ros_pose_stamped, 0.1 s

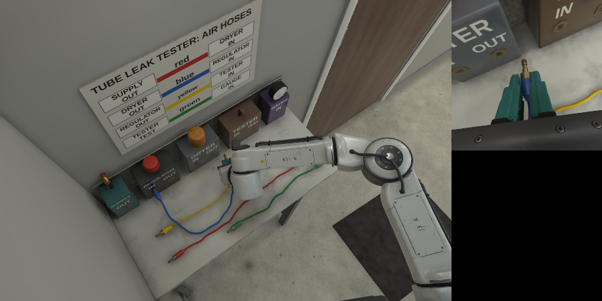R 986 72 60, 62 -17 -77, -26 -97 1, 15. Camera 626 328 1041, 37 -25 -90, -58 -82 -1
pose: {position: {x: 0.9857, y: 0.0718, z: 0.0596}, orientation: {x: 0.932, y: -0.122, z: 0.339, w: 0.047}}
gripper: {position: 0.0148}

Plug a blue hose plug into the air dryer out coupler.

pose: {position: {x: 0.9924, y: 0.0842, z: 0.0601}, orientation: {x: 0.937, y: -0.057, z: 0.344, w: 0.019}}
gripper: {position: 0.0003}
